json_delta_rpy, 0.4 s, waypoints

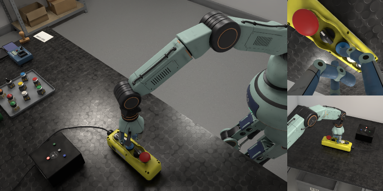R 593 245 93, 1 1 -100, 82 -58 0, 28, tips 0 28 102, 17 9 147, -17 9 146. Camera 498 832 947, 5 -70 -72, -100 0 -7

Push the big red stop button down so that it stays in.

{"arm": {"position": {"x": 0.4, "y": 0.1, "z": 24.8}, "rotation": {"roll": -0.1, "pitch": 0.2, "yaw": 0.0}, "thumb": {"thumb_x": 0.0, "thumb_y": -0.1, "thumb_z": 0.0}, "index": {"index_x": -0.2, "index_y": 0.5, "index_z": -0.1}, "middle": {"middle_x": 0.4, "middle_y": -0.4, "middle_z": -0.1}}}
